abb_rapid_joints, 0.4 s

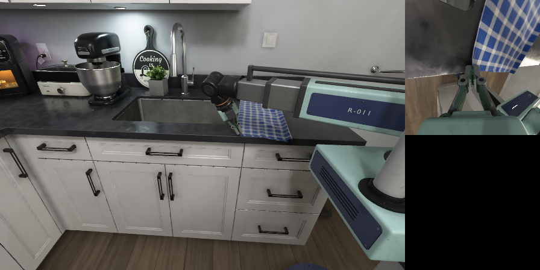R joints -62 89 71 71 -22 -110 43, 366 420 938, 13 -48 -87, 22 -84 50, 1. Torso joints 656. Base. Camera -343 532 1314, 87 5 -50, 6 -100 1
MoveAbsJ [-61.7,88.9,71.2,71.2,-21.7,-110.3,42.8], vmax, fine, tool0;
g_MoveTo 1.4;
Set_torso [656.3];
Set_base [0.0,0.0,0.0];

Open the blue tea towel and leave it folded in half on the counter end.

MoveAbsJ [-62.3,89.0,67.4,67.3,-21.4,-110.7,43.5], vmax, fine, tool0;
g_MoveTo 0.1;
Set_base [0.0,-0.2,0.0];
